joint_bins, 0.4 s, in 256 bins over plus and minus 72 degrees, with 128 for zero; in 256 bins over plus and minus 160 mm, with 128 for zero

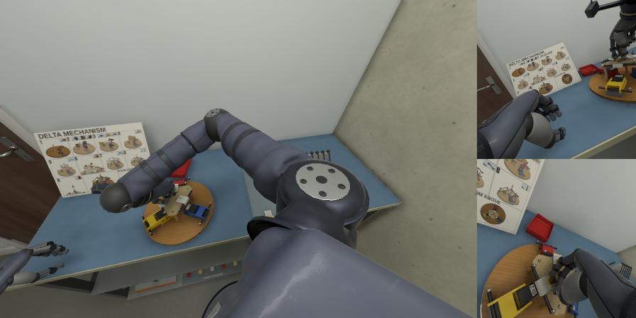R joints 81 27 -102 103 58 -109 146, 498 -163 127, 0 -1 -100, 35 -94 1, 2, tips 9 37 123, 25 61 126, 5 48 119, -10 43 56, -22 41 51. L joints 36 31 -32 74 91 -56 -38, 611 144 102, 0 -47 -88, -68 65 -34, 20, tips 15 -30 124, 21 -64 126, 4 -64 125, -12 -65 122, -27 -67 110. Torso joints 798. Base. Head -55 46. Camera 94 -66 661, 40 -58 -72, -82 -57 0

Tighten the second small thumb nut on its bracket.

128 128 128 128 128 128 128 46 124 117 130 129 136 129 130 138 130 128 127 129 128 128 128 128 128 128 128 128 128 128 52 128 128 128 128 128 128 128 128 128 128 128 128 128 128 128 128 128 128 128 128 128
